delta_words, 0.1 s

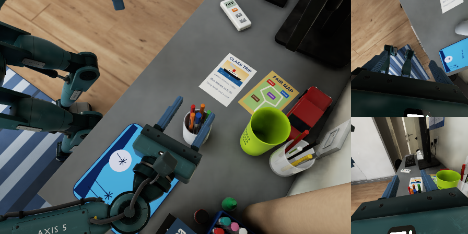R 31 461 191, 51 8 86, 86 0 -51, 57. L -128 419 470, 0 100 0, 17 0 -99, 110. Camera 682, -1 93 36, 100 1 0

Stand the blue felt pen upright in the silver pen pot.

R left 8 up 32 near 16 tipaway 0 open 13 L right 0
